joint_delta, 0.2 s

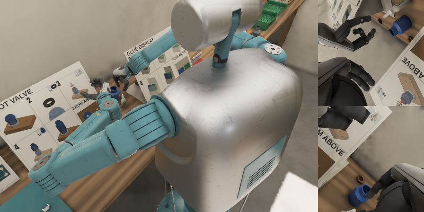R joints 104 0 -117 83 53 -54 90, 554 74 897, 6 2 -100, 96 26 7, 15, tips 15 26 124, 15 68 125, 6 44 74. L joints 42 57 -63 131 -26 -59 -1, 533 234 983, 86 49 -16, -49 87 0, 52, tips 15 -13 125, 21 -80 126, 4 -80 125. Torso joints 289. Base. Camera -250 429 1628, 57 -41 -71, -58 -81 0

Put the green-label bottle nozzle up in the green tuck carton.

R488502504499486497502500t500500500i500500500m500500500 L500500500500499500500501t499500500i500500500m500500500 B500500500
